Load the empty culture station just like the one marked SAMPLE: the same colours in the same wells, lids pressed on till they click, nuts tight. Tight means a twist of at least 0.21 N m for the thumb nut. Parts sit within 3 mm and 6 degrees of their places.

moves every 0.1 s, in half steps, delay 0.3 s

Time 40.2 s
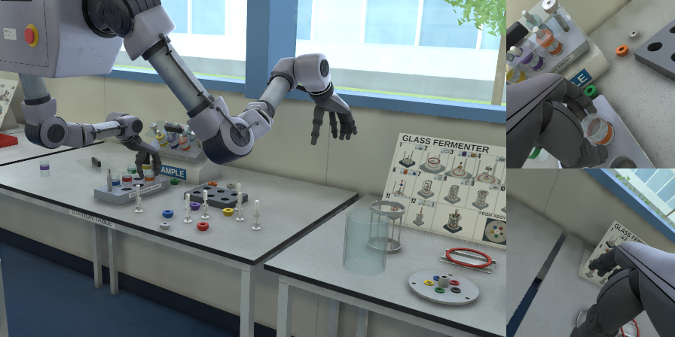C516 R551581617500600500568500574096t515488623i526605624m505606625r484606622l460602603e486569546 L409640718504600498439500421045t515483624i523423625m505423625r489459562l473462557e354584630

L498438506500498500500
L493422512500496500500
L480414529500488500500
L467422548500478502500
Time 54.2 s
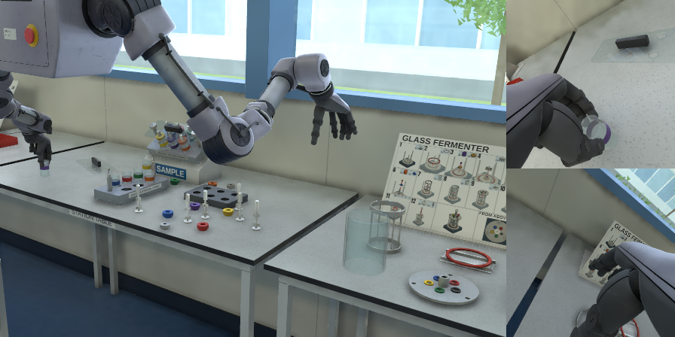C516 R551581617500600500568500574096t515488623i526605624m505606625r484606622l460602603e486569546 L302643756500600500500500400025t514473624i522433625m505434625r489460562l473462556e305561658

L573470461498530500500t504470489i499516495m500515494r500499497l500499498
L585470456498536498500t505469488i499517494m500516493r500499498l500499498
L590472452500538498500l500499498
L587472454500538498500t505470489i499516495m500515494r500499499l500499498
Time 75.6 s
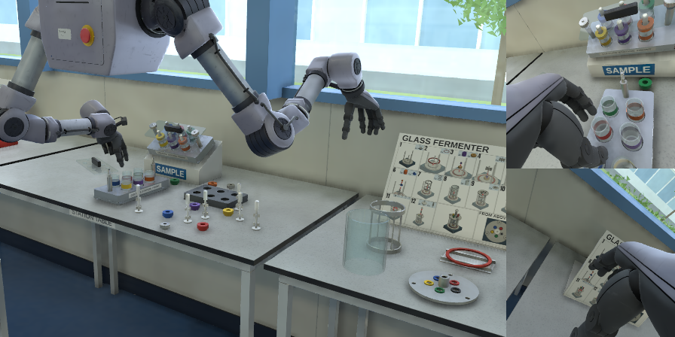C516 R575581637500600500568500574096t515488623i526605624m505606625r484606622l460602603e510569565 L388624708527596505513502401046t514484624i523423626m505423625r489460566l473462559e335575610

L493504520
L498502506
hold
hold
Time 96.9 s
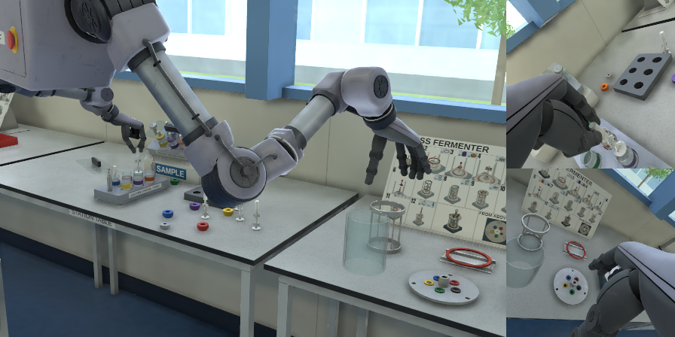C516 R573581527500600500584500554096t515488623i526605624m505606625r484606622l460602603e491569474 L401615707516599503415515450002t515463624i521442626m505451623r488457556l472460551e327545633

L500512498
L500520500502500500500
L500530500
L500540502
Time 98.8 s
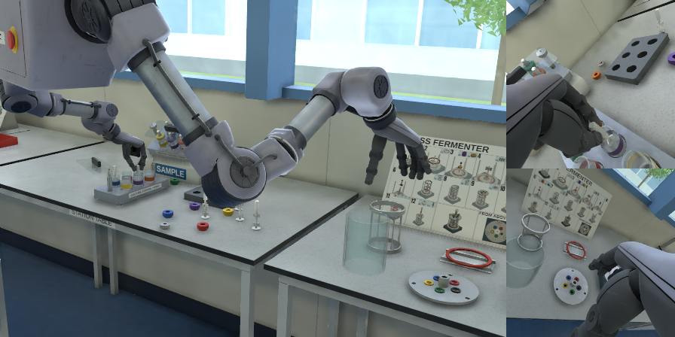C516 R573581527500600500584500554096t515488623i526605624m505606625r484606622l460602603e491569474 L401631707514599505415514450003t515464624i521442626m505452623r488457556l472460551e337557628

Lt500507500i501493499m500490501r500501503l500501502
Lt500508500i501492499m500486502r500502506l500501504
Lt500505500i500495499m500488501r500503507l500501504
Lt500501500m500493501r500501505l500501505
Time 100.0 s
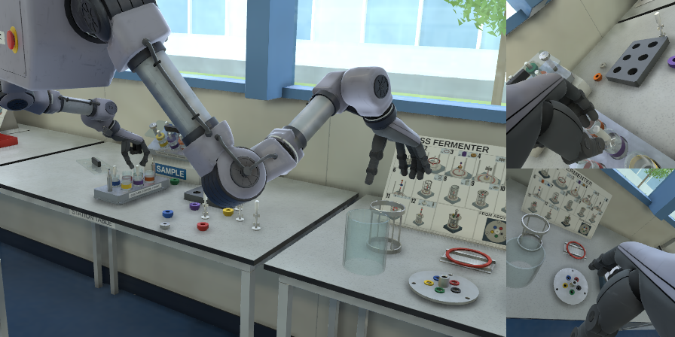C516 R573581527500600500584500554096t515488623i526605624m505606625r484606622l460602603e491569474 L401627707514599505415514450024t515472624i522433625m505434625r489460566l473462559e334556628

L579480437498496502500
L581496435500496502500
L581508433500496502500
L581514431500494502500
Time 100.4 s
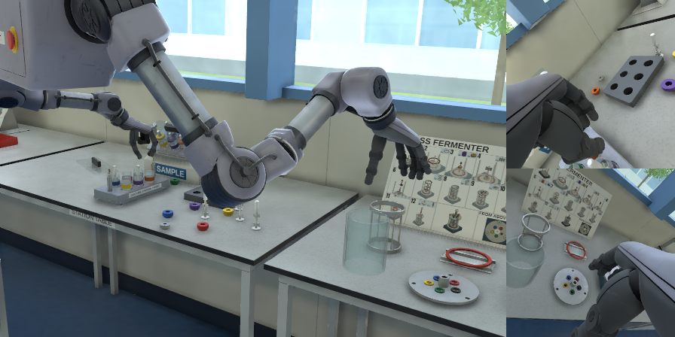C516 R573581527500600500584500554096t515488623i526605624m505606625r484606622l460602603e491569474 L412616697512599504416512448024t515472624i522433625m505434625r489460566l473462559e330554626

L581518433500494502500
L583518436500496502500
L582518438500496502500
L582518438500496502500
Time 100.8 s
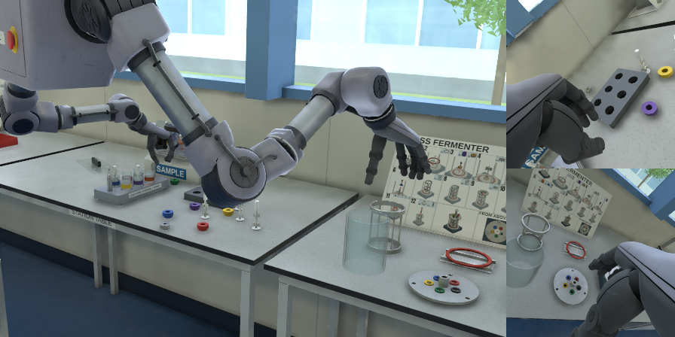C516 R573581527500600500584500554096t515488623i526605624m505606625r484606622l460602603e491569474 L429618683510599505418511445024t515472624i522433625m505434625r489460566l473462559e342570615

L581520435500496504500
L581520433500496504500
L574520439500496502500
L562520446498496502500
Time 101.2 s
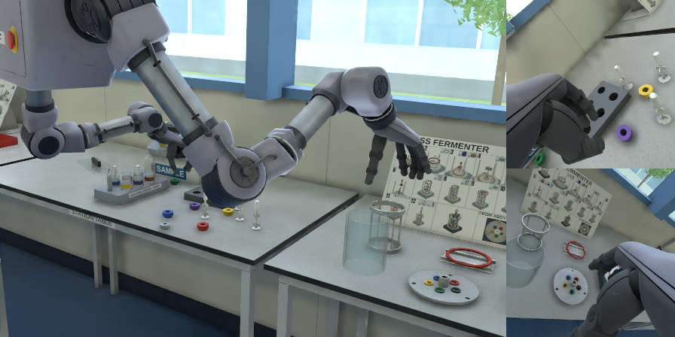C516 R573581527500600500584500554096t515488623i526605624m505606625r484606622l460602603e491569474 L446622670508600505419510442024t515472624i522433625m505434625r489460566l473462559e363582599

L545518461
L532516476500498500500
L517510489
hold
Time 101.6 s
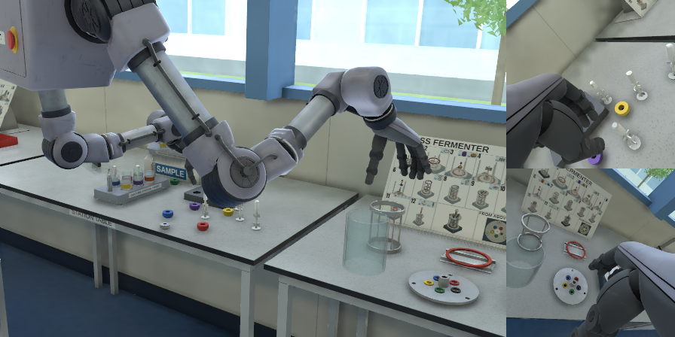C516 R573581527500600500584500554096t515488623i526605624m505606625r484606622l460602603e491569474 L461626657506600504421508439024t515472624i522433625m505434625r489460566l473462559e382585584

L498500500
hold
hold
hold
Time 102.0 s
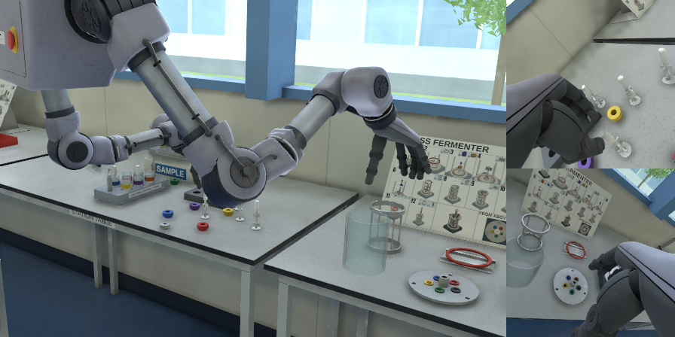C516 R573581527500600500584500554096t515488623i526605624m505606625r484606622l460602603e491569474 L464628655506600504421508439024t515472624i522433625m505434625r489460566l473462559e386584580

L500512500
L500524500
L500530500
L502528500
L502522498
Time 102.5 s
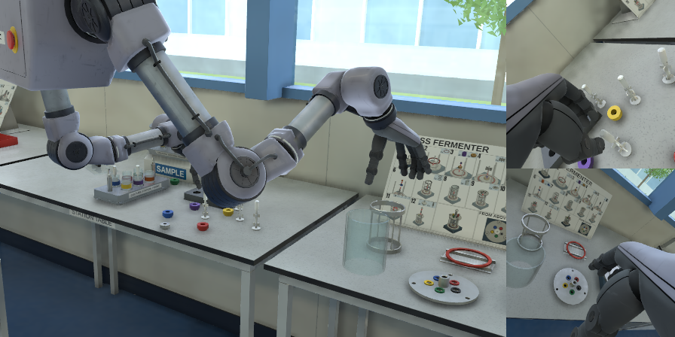C516 R573581527500600500584500554096t515488623i526605624m505606625r484606622l460602603e491569474 L464629655506600504421508439024t515472624i522433625m505434625r489460566l473462559e386585580

L502516498
hold
L500502500
hold
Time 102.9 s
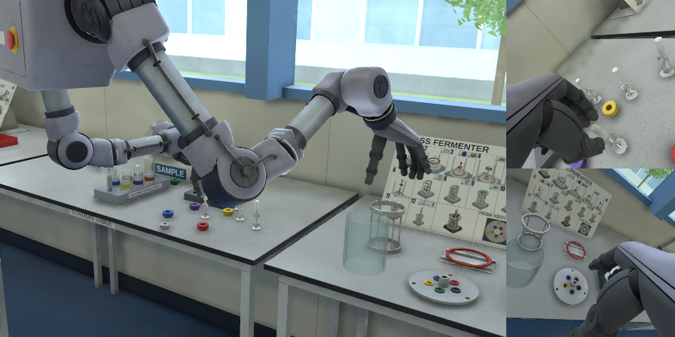C516 R573581527500600500584500554096t515488623i526605624m505606625r484606622l460602603e491569474 L464635655506600504421508439024t515472624i522433625m505434625r489460566l473462559e386585581

hold
Lt500498500m500501500
Lt500495500i500504500m500504500
hold
Lt500495500i500504500m500504500
Lt500496500i500504500m500504500
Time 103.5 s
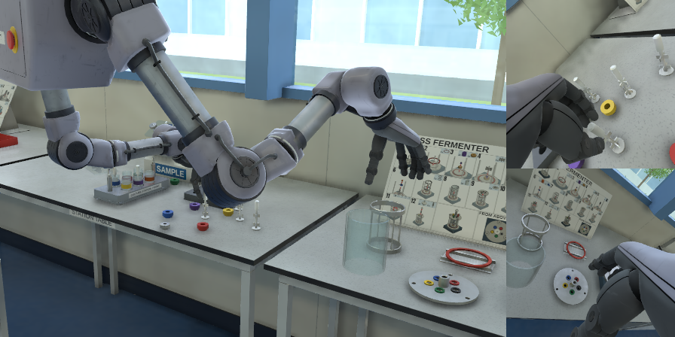C516 R573581527500600500584500554096t515488623i526605624m505606625r484606622l460602603e491569474 L464636655506600504421508439023t515471624i522433625m505435625r489460566l473462559e386585581

Lt500496500i500504500m500504500
Lt500495500i500504500m500504500
Lt500495500i500504500m500504500
Lt501500500i500499500m500504500
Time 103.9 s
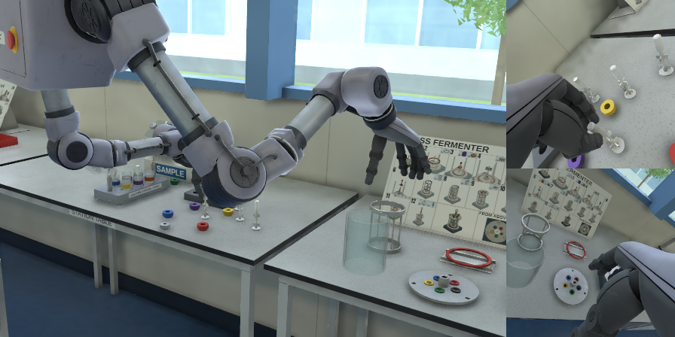C516 R573581527500600500584500554096t515488623i526605624m505606625r484606622l460602603e491569474 L464636655506600504421508439011t515466624i522439625m505440625r489460566l473462559e386585580

L500498500m500505501
L498494500t500501499m500505500
L498480500t500495498i500503499m500500499
L500468502t500490498i500505499m500501498r500500498l500500498
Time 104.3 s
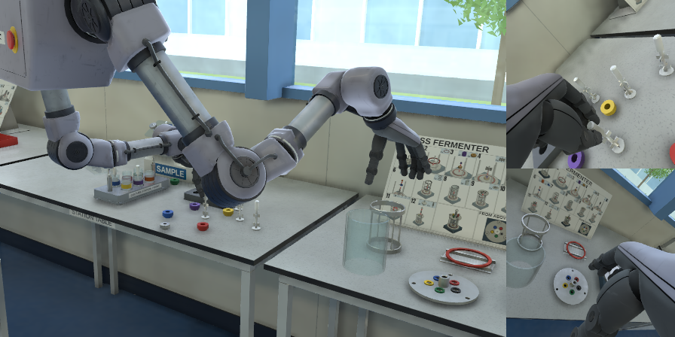C516 R573581527500600500584500554096t515488623i526605624m505606625r484606622l460602603e491569474 L464636655506600504421508439007t515464625i522440626m505445625r489460566l473462559e386585580

L500466500500500502500t501491498r500500497
L500468500t501494499m500501499l500500497
L500480500t501494498i499507498m500501499r500500497
L500492500r500500497l500500498
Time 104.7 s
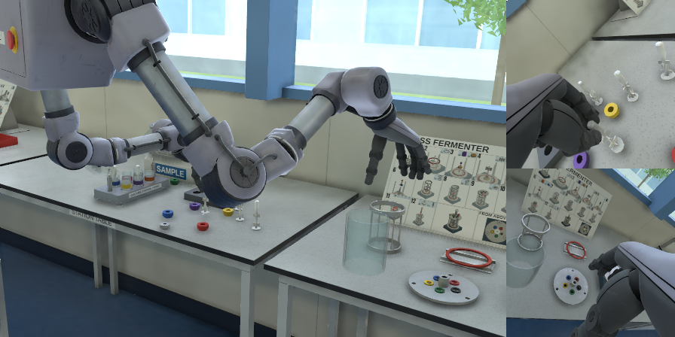C516 R573581527500600500584500554096t515488623i526605624m505606625r484606622l460602603e491569474 L464631655506600505421508439003t515461624i522439625m505447624r489460565l473462558e386585580

Lt502492498l500500498
Lr500500497l500500498
Ll500499498
Lt502492497i499507498r500499497l500499498
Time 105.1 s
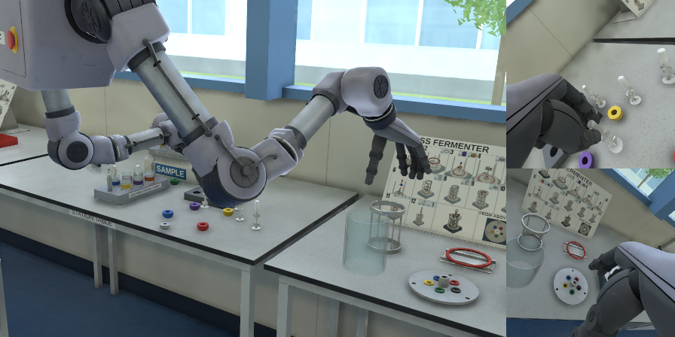C516 R573581527500600500584500554096t515488623i526605624m505606625r484606622l460602603e491569474 L464627655506600505421507439002t514461624i522440626m505448624r489460561l473462556e387584580

L493496508
L480488523r500499498l500499498
L463482542500498498500
L448482559500496498500
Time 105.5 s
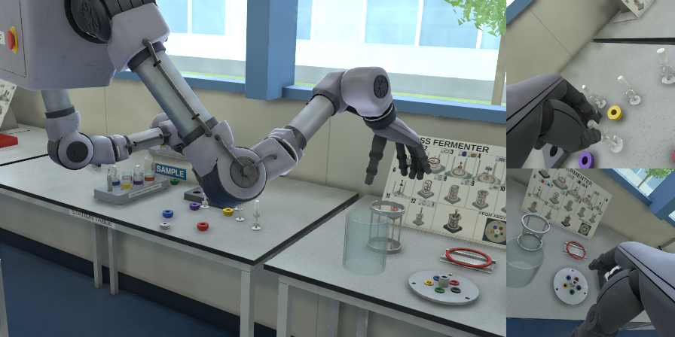C516 R573581527500600500584500554096t515488623i526605624m505606625r484606622l460602603e491569474 L464627655506600504421507439002t515460624i522439626m505448624r488459558l473461553e387584580

L435484570i499508497r500499499l500499499
L427482577498496500500
L424482579498496498500
L422480581500496498500
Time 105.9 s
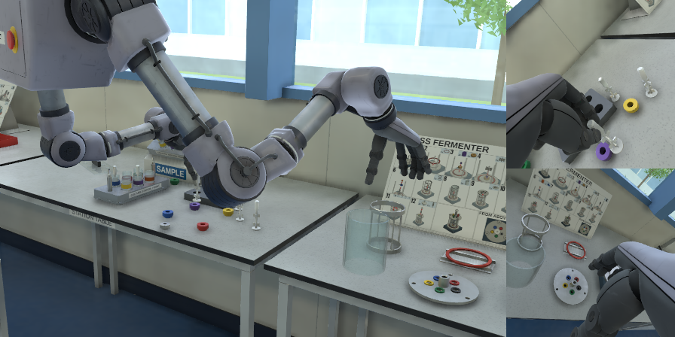C516 R573581527500600500584500554096t515488623i526605624m505606625r484606622l460602603e491569474 L455624665506600505422508438002t515460624i522439626m505448624r488458556l472460551e379585588

L424480581500496498500
L426482579500494498500
L427484575
L427482575498496500500m500499501
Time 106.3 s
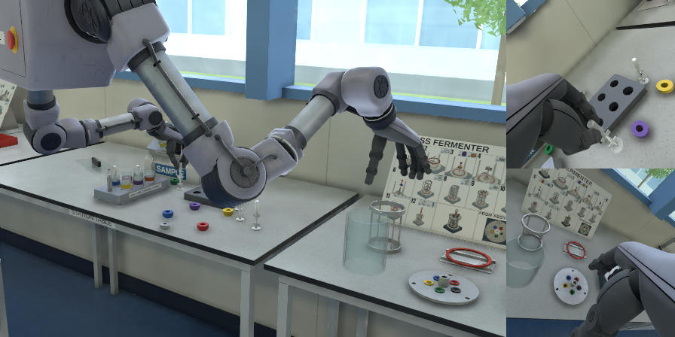C516 R573581527500600500584500554096t515488623i526605624m505606625r484606622l460602603e491569474 L439620682507600504424508436002t515461624i522440625m505448624r488457556l472460551e362580605

L425480577498496498500
L425480577500494498500
L425482577m500501500
L427486575500496498500
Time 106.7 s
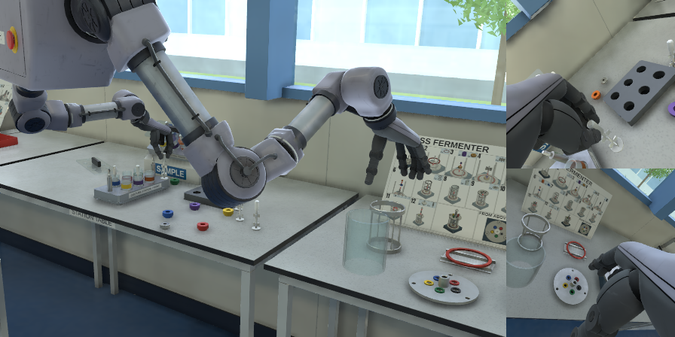C516 R573581527500600500584500554096t515488623i526605624m505606625r484606622l460602603e491569474 L423616698508600503426508433002t515461624i522440625m505448624r488457556l472460551e348569619

L429490575500496498500t502490497i499509498
L435498572500496500500t503489496i499510497
L450506557500496500500t503488496m500501499
L465514538m500502499
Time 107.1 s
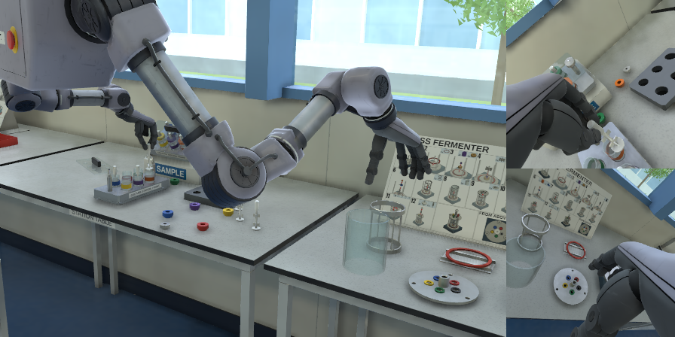C516 R573581527500600500584500554096t515488623i526605624m505606625r484606622l460602603e491569474 L407613714509599503429509431002t515461624i522440625m505448624r488457556l472460551e338557630

L479514521i499511496
hold
L500502502t502490497i499510497m500499501
Lt502492498i499508497m500498501
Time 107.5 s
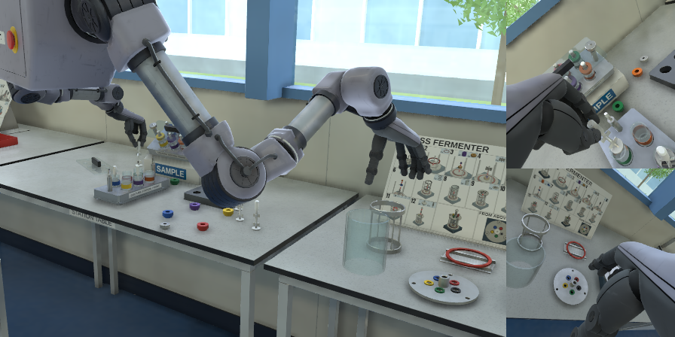C516 R573581527500600500584500554096t515488623i526605624m505606625r484606622l460602603e491569474 L398614725510599503430509429001t515460624i522440626m505449624r488457556l472460551e340552635

hold
L500502500m500499500
L498506500502500498500
L498512500
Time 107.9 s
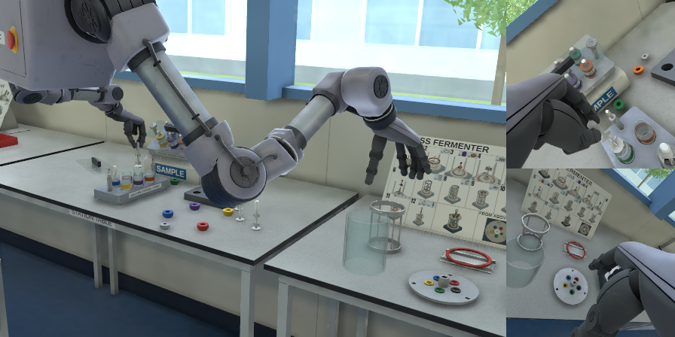C516 R573581527500600500584500554096t515488623i526605624m505606625r484606622l460602603e491569474 L397615726510599504430509429002t515461624i522440626m505448624r488457556l472460551e341552636

L498520500
L500528500
L500540500
L498546500
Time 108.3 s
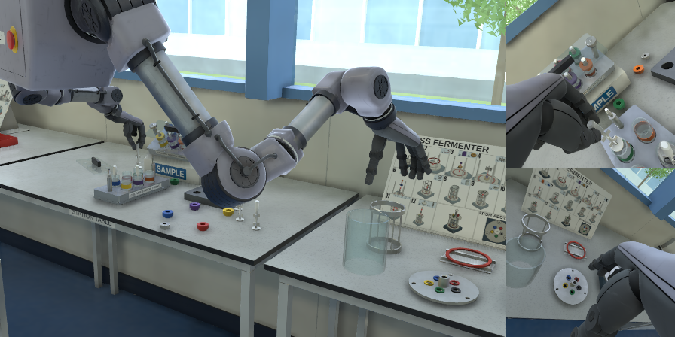C516 R573581527500600500584500554096t515488623i526605624m505606625r484606622l460602603e491569474 L397617726510599505430510429002t515460624i522440626m505448624r488457556l472460551e341553635

L500548500
L500542500
L500532498
L500518500
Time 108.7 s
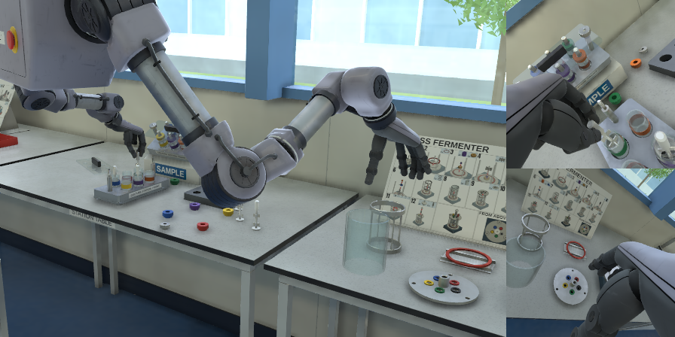C516 R573581527500600500584500554096t515488623i526605624m505606625r484606622l460602603e491569474 L397625726510599504430510429002t515460624i522440626m505448624r488457556l472460551e346556635

L500508500
hold
hold
Lt502494498i499507498
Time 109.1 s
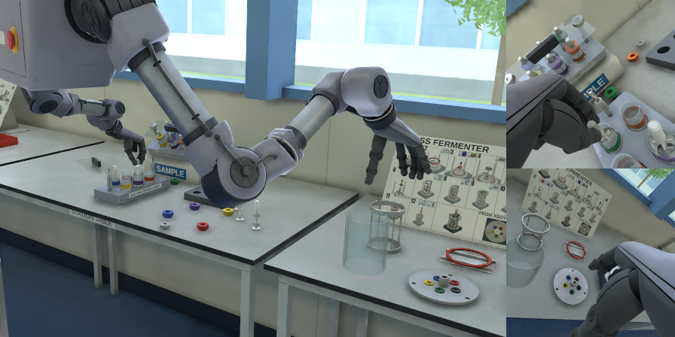C516 R573581527500600500584500554096t515488623i526605624m505606625r484606622l460602603e491569474 L397631726511599504430511429002t515460624i522440626m505448624r488457556l472460551e351559634

Lt501498499i500502499
Lt500501500i500499500
Lm500499500
Lt500501500m500498500
Lt500501500i500499500
Lt500503500i500497500m500496500
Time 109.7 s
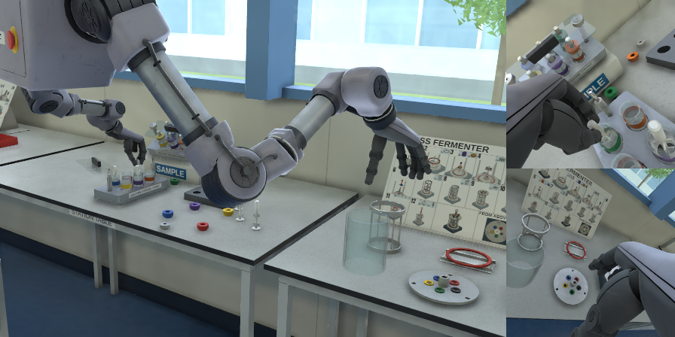C516 R573581527500600500584500554096t515488623i526605624m505606625r484606622l460602603e491569474 L397631726510599505430511429003t515461624i522438626m505448624r488457556l472460551e351559634

Lt500508500i501493500m500490501r500501503l500501502
Lt500510500i501492500m500488501r500502506l501502505
Li500496500r500502507l501503506
Li500500499r500501506l500502505
Li500502500r500500504l500500504
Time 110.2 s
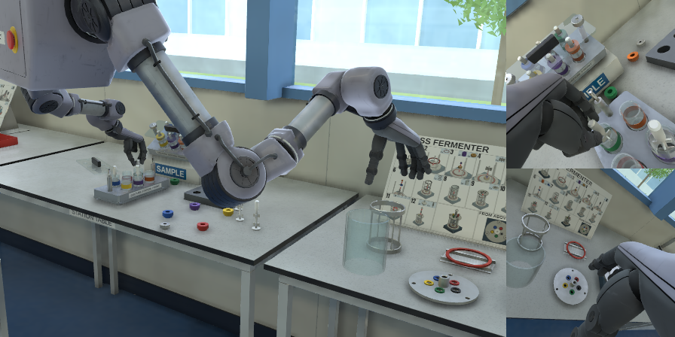C516 R573581527500600500584500554096t515488623i526605624m505606625r484606622l460602603e491569474 L397631726510599505430511429012t515465624i522434626m505442624r488458556l472460551e351559634

L500498500i500503500r500500503l500500502
L506486496
L515474491l500500501
L538468479500504500500
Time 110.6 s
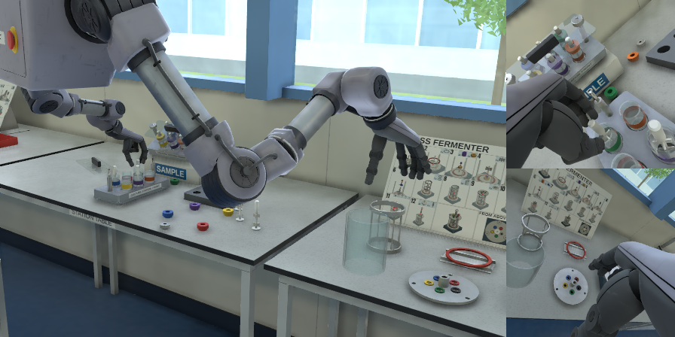C516 R573581527500600500584500554096t515488623i526605624m505606625r484606622l460602603e491569474 L397631726510599505430511429025t514473624i522431625m505434625r489460564l473463558e351559634

L560470466500506500500
L583478456500506502500
L594486452500506502500
L598494451500508500500
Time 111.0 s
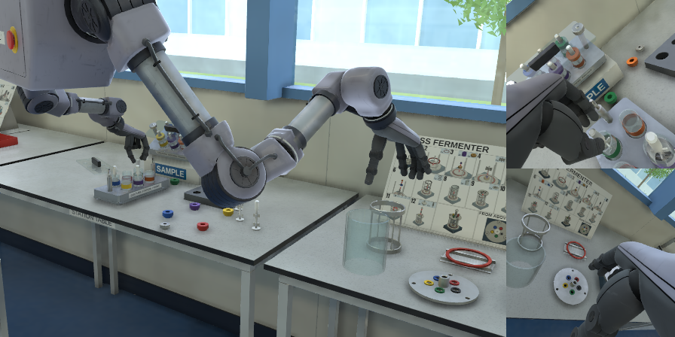C516 R573581527500600500584500554096t515488623i526605624m505606625r484606622l460602603e491569474 L400627724510599505429510430024t514473624i522433625m505434625r489460566l473462559e348559633

L596498450500508500500
L594500448500508502500
L598498447500508502500
L598498447500508502500
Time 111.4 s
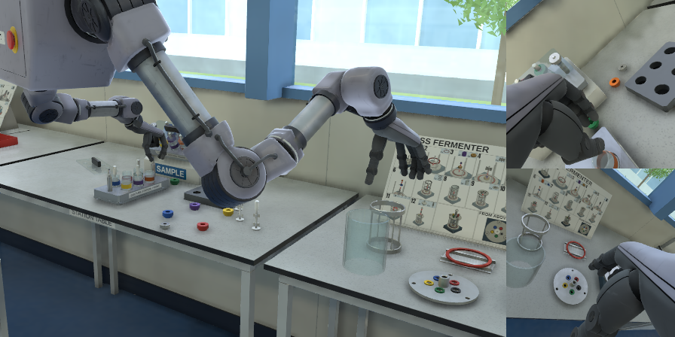C516 R573581527500600500584500554096t515488623i526605624m505606625r484606622l460602603e491569474 L419623714509599504426510434024t514473624i522433625m505434625r489460566l473462560e354565628

L596500448500508500500
L598500449500508500500
L602498447500508502500
L600498451502508502500
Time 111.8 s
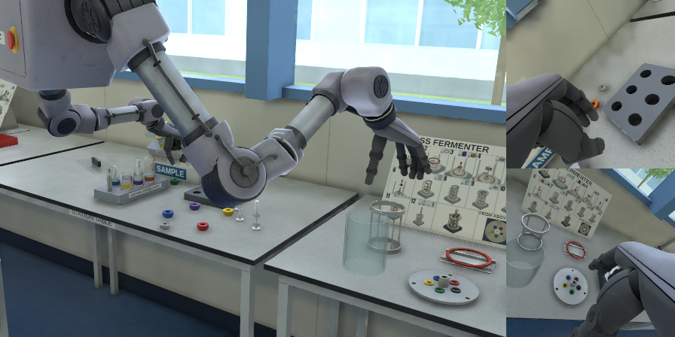C516 R573581527500600500584500554096t515488623i526605624m505606625r484606622l460602603e491569474 L439623703508600504422509438024t514473624i522433625m505434625r489460566l473462560e368573621

L600502451502508502500
L600506449500508500500
L600508449500508500500
L589512454502508502500
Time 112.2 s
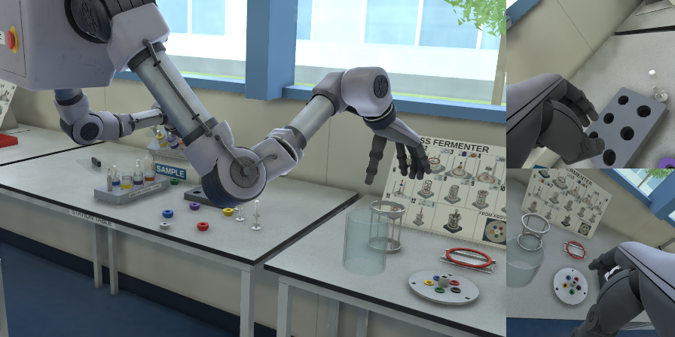C516 R573581527500600500584500554096t515488623i526605624m505606625r484606622l460602603e491569474 L460623692508600504419508442024t514473624i522433625m505434625r489460566l473462560e386576614

L581516459502508502500
L556520470
L533522480500502500500
L515516491
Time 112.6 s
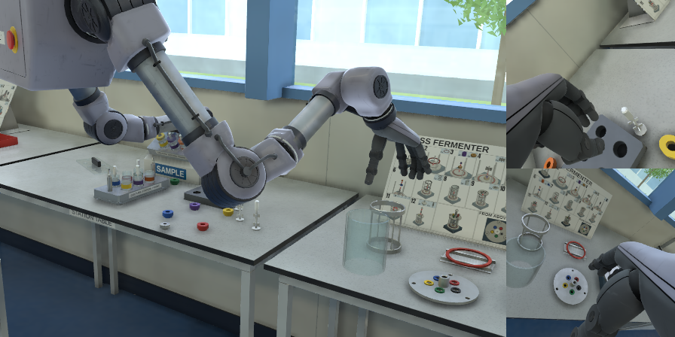C516 R573581527500600500584500554096t515488623i526605624m505606625r484606622l460602603e491569474 L481625681507600504415508448024t514473624i522433625m505434625r489460566l473462560e404574607

hold
hold
hold
hold
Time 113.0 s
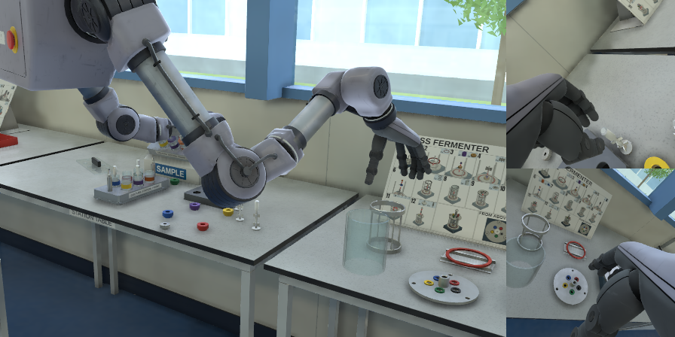C516 R573581527500600500584500554096t515488623i526605624m505606625r484606622l460602603e491569474 L489629677506600504414507449024t514473624i522433625m505434625r489460566l473462560e411571606

hold
L502512498
L502522494
L502526494
L502526496
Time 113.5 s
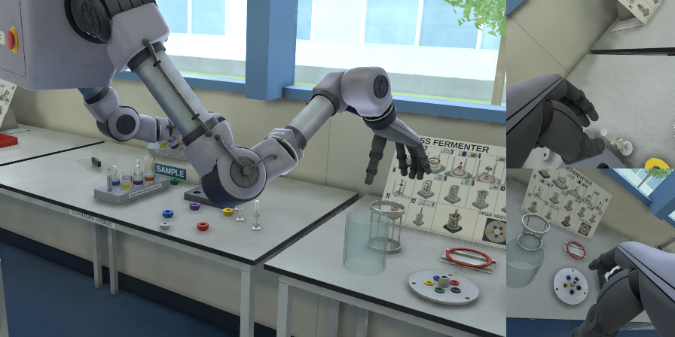C516 R573581527500600500584500554096t515488623i526605624m505606625r484606622l460602603e491569474 L490629677507600504414508449024t514473624i522433625m505434625r489460566l473462560e411571606

L500522500
L500514500
L500508502
hold
